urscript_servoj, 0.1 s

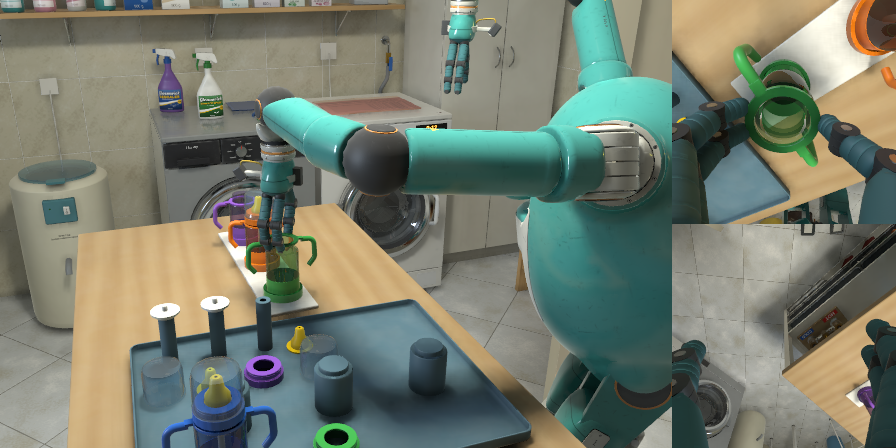R joints 0 136 38 107 138 -92 -51, 336 -284 338, 0 0 -100, 0 100 0, 126, tips 0 -75 146, 12 74 147, -12 74 147. L joints 93 56 -69 80 -87 94 -41, 553 219 126, 0 1 -100, 9 -100 -1, 54, tips 0 36 145, 12 -35 147, -12 -35 147. Torso joints 468. Base. Camera 87 1192 580, 32 -87 -37, -94 -35 0
servoj([-0.0016, 2.3700, 0.6669, 1.8664, 2.4116, -1.6092, -0.8922]) # right
rq_move(0) # right
set_thumb([0.000, -0.075, 0.146]) # right
set_index([0.012, 0.074, 0.147]) # right
set_middle([-0.012, 0.074, 0.147]) # right
servoj([1.6310, 0.9798, -1.1993, 1.3930, -1.5192, 1.6346, -0.7174]) # left
rq_move(145) # left
set_thumb([0.000, 0.036, 0.145]) # left
set_index([0.012, -0.035, 0.147]) # left
set_middle([-0.012, -0.035, 0.147]) # left
set_torso([0.468])
set_base([0.000, 0.000, 0.0000])

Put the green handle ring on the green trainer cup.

servoj([1.6277, 0.9791, -1.2001, 1.3937, -1.5214, 1.6314, -0.7176]) # left
rq_move(175) # left
set_thumb([0.000, 0.024, 0.143]) # left
set_index([0.012, -0.026, 0.146]) # left
set_middle([-0.012, -0.027, 0.146]) # left
